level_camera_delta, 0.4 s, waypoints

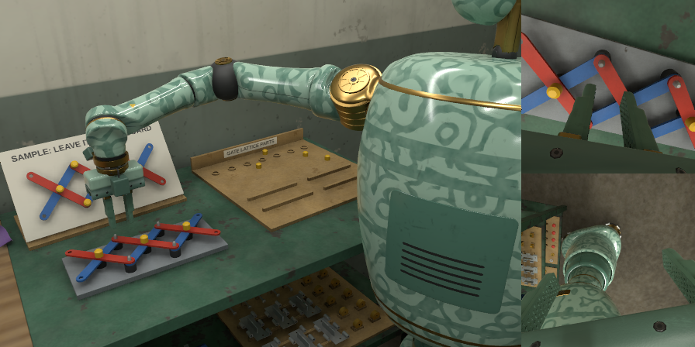R 705 296 909, 0 100 0, 82 0 -57, 110. L -315 536 929, -1 100 0, 84 1 55, 27. Base. Camera 628, -1 42 91, 100 3 0

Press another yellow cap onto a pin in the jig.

R500500500500500500500 L595500637500500499500 B500500500
